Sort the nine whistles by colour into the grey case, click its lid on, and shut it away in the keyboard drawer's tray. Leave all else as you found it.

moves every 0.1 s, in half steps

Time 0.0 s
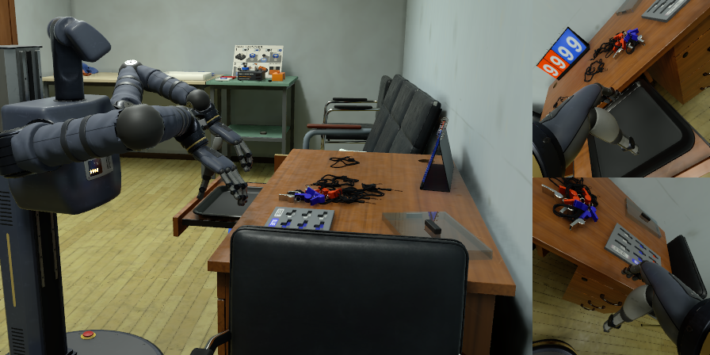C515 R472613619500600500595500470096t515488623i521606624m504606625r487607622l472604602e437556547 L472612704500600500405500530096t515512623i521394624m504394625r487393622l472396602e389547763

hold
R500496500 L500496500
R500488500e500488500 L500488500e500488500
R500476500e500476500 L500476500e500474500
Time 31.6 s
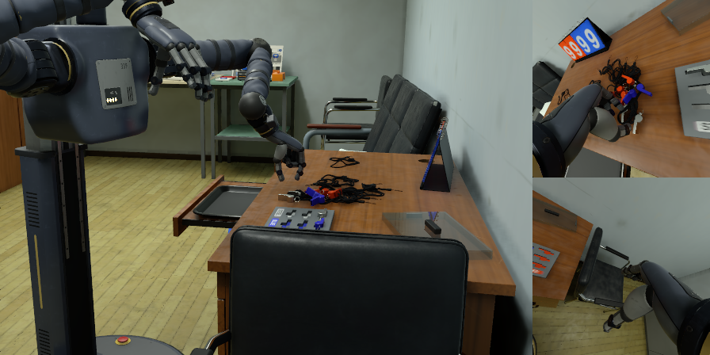C515 R461535522500600500589500454096t515488623i521606624m504606625r487607622l472604602e374511490 L517608652499600500406500467018t515476625i515430625m506457574r490460566l478461560e494528718

L504550483
L503546489
L502534496
L500524500
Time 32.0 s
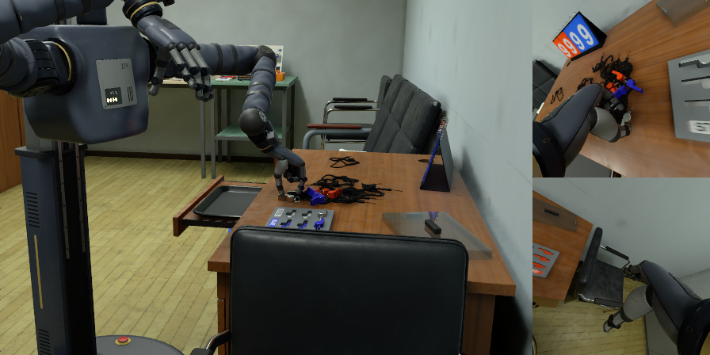C515 R461535522500600500589500454096t515488623i521606624m504606625r487607622l472604602e374511490 L518617650501600501406501467018t515476625i515430625m506456574r490460566l478461560e497533713

L497516499
L497510499
hold
hold
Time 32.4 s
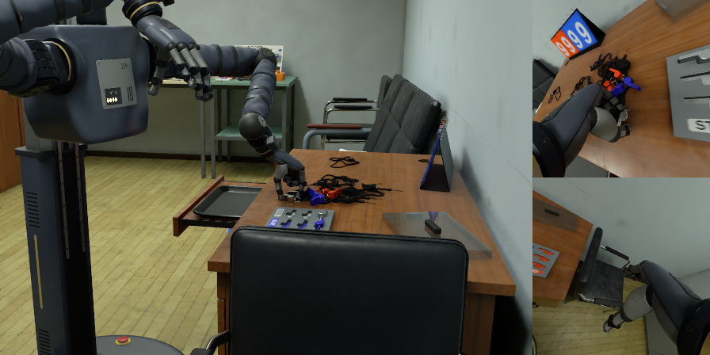C515 R461535522500600500589500454096t515488623i521606624m504606625r487607622l472604602e374511490 L517619650501600501406501467018t515476625i515430625m506456574r490460566l478461560e497534712

Lt500495500i500504500
Lt500494500i500505500
Lt500494500i500505500
Lt500495500i500506500
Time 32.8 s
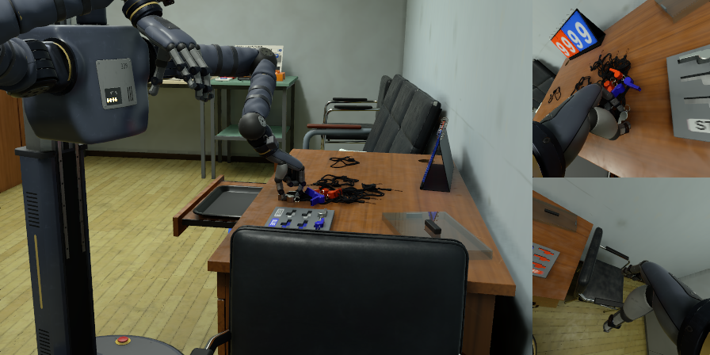C515 R461535522500600500589500454096t515488623i521606624m504606625r487607622l472604602e374511490 L517619650501600501406501467011t515471625i515433626m506457574r490460566l478461560e497534712

Lt500496500i500506500
Lt500495500i500506500
Lt500498499i500503499
Lt501493498i502508498m500500499r500500499l501500499
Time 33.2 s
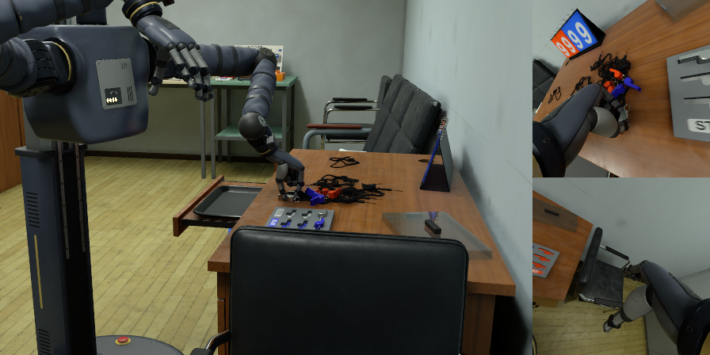C515 R461535522500600500589500454096t515488623i521606624m504606625r487607622l472604602e374511490 L517619650501600501406501467007t515468625i515437626m506457574r490460566l478461560e497534712

L500498500t501490497i502511497m500500497r500500497l501500497
L500486500
L499472503m500500497r500500497l501500497
L498456508m500500497r500500497l501500497
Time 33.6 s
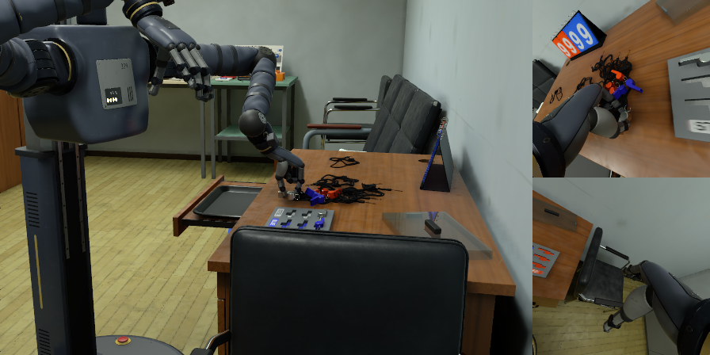C515 R461535522500600500589500454096t515488623i521606624m504606625r487607622l472604602e374511490 L517616650501600501406501467006t515468625i516439626m506456571r490460563l479461557e496533714

L495444515m500500497
L495446518499500503500m500500497r500500497l500499498e480476532
L495458515
L498478508m500500497r500499498l500499499
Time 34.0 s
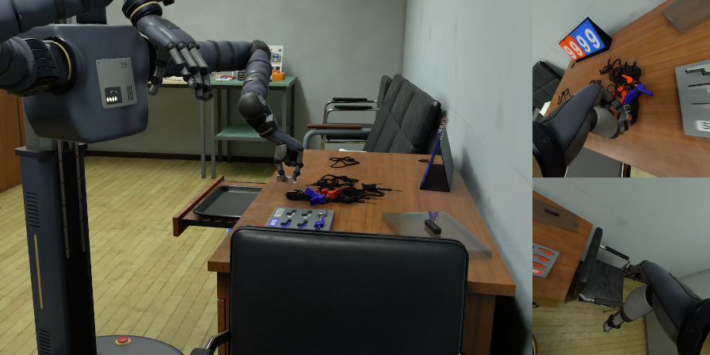C515 R461535522500600500589500454096t515488623i521606624m504606625r487607622l472604602e374511490 L516606653500600500406500467006t515468625i516439626m506456568r490460559l479460554e492528720

hold
L500498500
Lm500499498r500499499l500499499
hold
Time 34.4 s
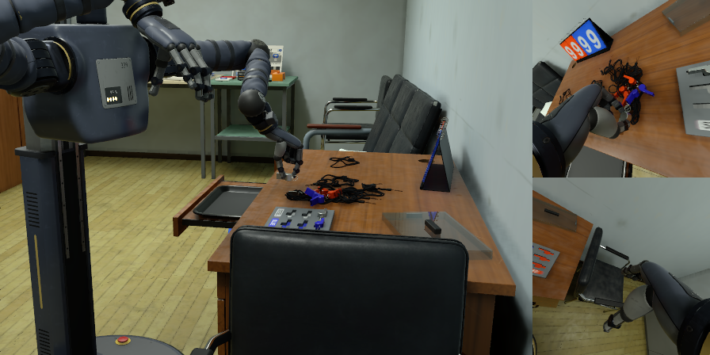C515 R461535522500600500589500454096t515488623i521606624m504606625r487607622l472604602e374511490 L516605654499600500406500467006t515468625i516439626m506456565r490459558l479460553e492528721

hold
L503500489501512497500
L506500475502524496500
L508500464502538496500
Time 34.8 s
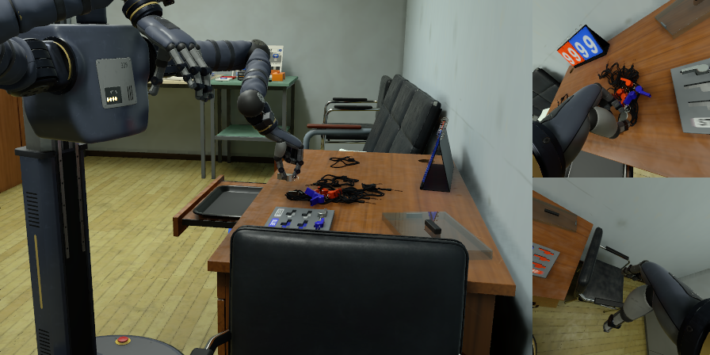C515 R461535522500600500589500454096t515488623i521606624m504606625r487607622l472604602e374511490 L517605652501600501404501472006t515468625i516439626m506455564r490459558l478459552e492528720

L511500453503550493500
L512500443504562491500e506490491
L512500433505570490500
L515500427506574491500
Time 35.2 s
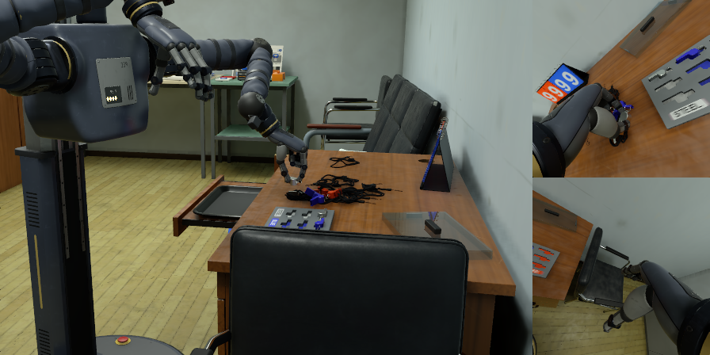C515 R461535522500600500589500454096t515488623i521606624m504606625r487607622l472604602e374511490 L520605639508600503402507518006t515468625i516439626m506455564r490459558l478459552e494527717

L515502427509576492500e509506485
L515500427511576491500
L515500429511574491500
L511502432512570493500
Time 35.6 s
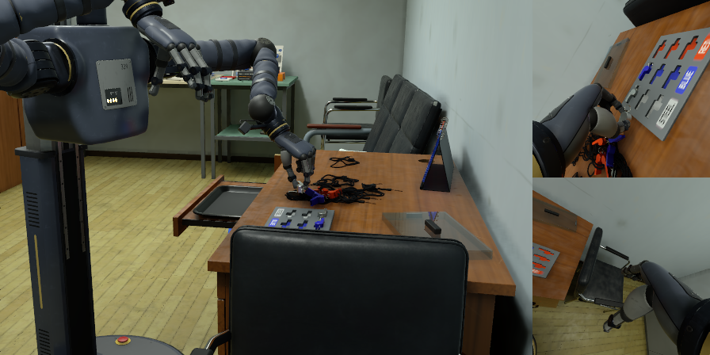C515 R461535522500600500589500454096t515488623i521606624m504606625r487607622l472604602e374511490 L523605624516599505427508568006t515468625i516439626m506455564r490459558l478459552e497526712

L510510437511562495500
L509528447510546496500e522506460
L508542460505528497500e519522462
L503546475502514499500
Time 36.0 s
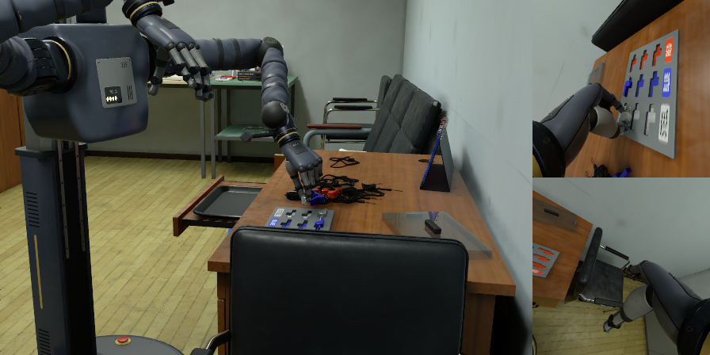C515 R461535522500600500589500454096t515488623i521606624m504606625r487607622l472604602e374511490 L525610612521598506455504589006t515468625i516439626m506455564r490459558l478459552e502527703

L502536485500506500500
L500518493
hold
hold
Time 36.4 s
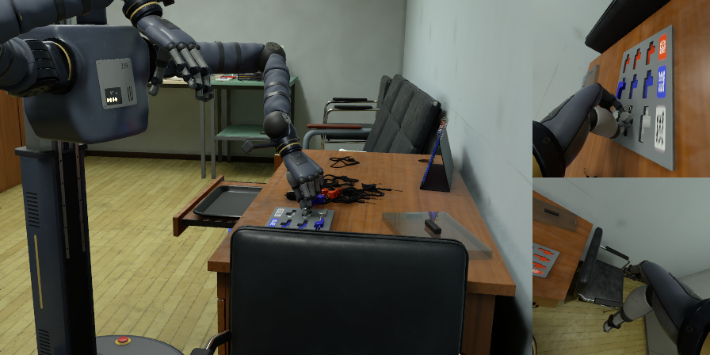C515 R461535522500600500589500454096t515488623i521606624m504606625r487607622l472604602e374511490 L526615610521598506457504590006t515468625i516439626m506455564r490459558l478459552e503530700

hold
L500500500
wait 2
L500500500
L500502500
L500504500
